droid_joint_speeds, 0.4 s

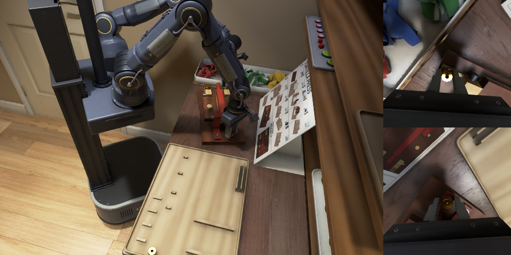R joints 18 33 -20 104 -10 34 -137, 394 -427 815, 0 0 -100, -93 -36 0, 32. L joints -24 78 21 57 -43 66 -125, 524 -138 814, 0 0 -100, -1 -100 0, 24. Torso joints 502. Base. Camera -89 -1067 1601, 31 65 -70, 92 -40 3

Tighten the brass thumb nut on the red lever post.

[0.17, -0.03, 0.22, 0.01, -0.19, 0.01, -0.61, 1.00, 0.02, 0.01, 0.05, 0.00, -0.06, 0.01, -0.35, 1.00, 0.000, 0.000, 0.000, 0.000]
